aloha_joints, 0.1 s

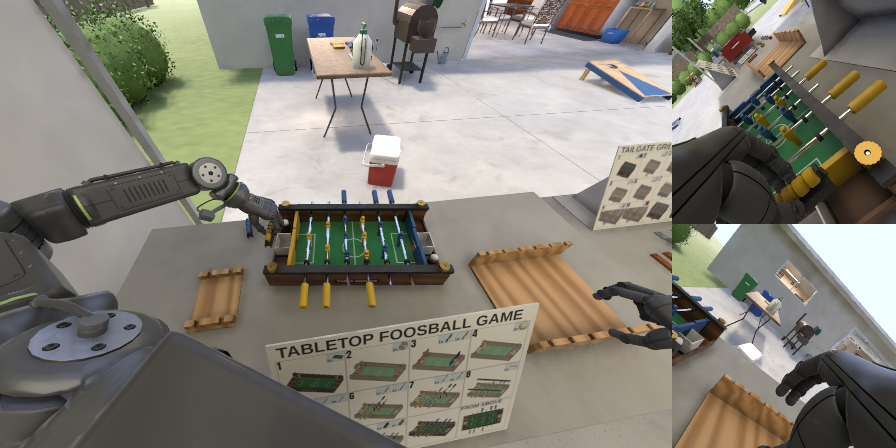R joints 85 107 -99 129 75 -18 9, 427 -361 218, 38 14 -91, 86 31 41, 46, tips 13 10 104, 20 68 105, 5 69 105, -8 34 55, -18 32 50. L joints 46 85 -58 109 114 -56 -55, 417 334 148, -1 0 -100, -40 92 0, 10, tips 13 -28 104, 20 -50 105, 6 -50 105, -9 -36 47, -18 -35 43. Torso joints 721. Base. Camera 125 29 609, 62 24 -75, 36 -93 0
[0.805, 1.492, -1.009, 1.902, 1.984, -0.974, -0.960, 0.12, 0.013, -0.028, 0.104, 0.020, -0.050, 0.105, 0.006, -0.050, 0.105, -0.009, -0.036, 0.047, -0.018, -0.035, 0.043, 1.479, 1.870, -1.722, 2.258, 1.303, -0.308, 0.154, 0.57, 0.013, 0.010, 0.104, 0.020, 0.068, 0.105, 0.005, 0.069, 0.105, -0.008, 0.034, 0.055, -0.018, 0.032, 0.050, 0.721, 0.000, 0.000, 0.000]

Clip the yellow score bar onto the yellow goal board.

[0.849, 1.259, -0.996, 1.733, 1.852, -1.048, -0.925, 0.00, 0.014, -0.039, 0.101, 0.019, -0.045, 0.104, 0.005, -0.043, 0.102, -0.009, -0.036, 0.047, -0.018, -0.035, 0.043, 1.479, 1.873, -1.722, 2.259, 1.306, -0.306, 0.151, 0.57, 0.013, 0.010, 0.104, 0.020, 0.069, 0.105, 0.005, 0.069, 0.105, -0.008, 0.034, 0.056, -0.017, 0.032, 0.050, 0.721, 0.000, 0.000, 0.000]
